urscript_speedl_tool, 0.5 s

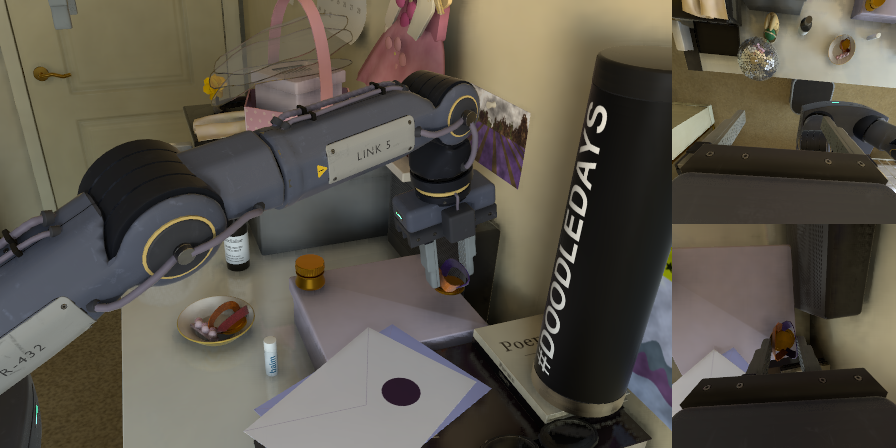R 143 405 628, 17 98 12, 93 -20 30, 36. L -367 129 844, 0 100 0, 31 0 -95, 110. Camera 539, 0 48 88, 100 0 0

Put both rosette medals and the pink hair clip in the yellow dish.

speedl(in_tool([0.007, -0.008, -0.042, 0.00, 0.00, 0.00]), a=5) # right
rq_move(194) # right
speedl(in_tool([-0.001, 0.000, 0.000, 0.00, 0.00, 0.00]), a=5) # left
rq_move(0) # left
